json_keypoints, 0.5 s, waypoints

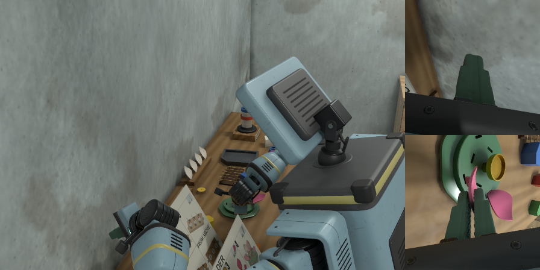R 512 -324 88, 38 -63 -68, 33 -59 74, 6. L 531 333 341, 82 -8 -57, 57 -4 82, 0. Base. Camera -265 1098 1096, 51 -76 -40, -84 -54 -2
{"right": {"points": [466.8, -248.5, 169.3, 507.8, -316.5, 78.4, 516.5, -332.0, 97.7]}, "left": {"points": [432.4, 341.8, 408.7, 536.6, 332.3, 349.0, 525.3, 333.2, 332.5]}, "base": [0.0, 0.0, 0.000]}

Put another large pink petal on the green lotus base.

{"right": {"points": [469.4, -252.0, 161.8, 512.1, -321.6, 73.3, 518.8, -333.5, 88.2]}, "left": {"points": [432.6, 341.9, 408.7, 536.7, 332.4, 348.9, 525.4, 333.3, 332.5]}, "base": [0.0, -0.1, 0.000]}
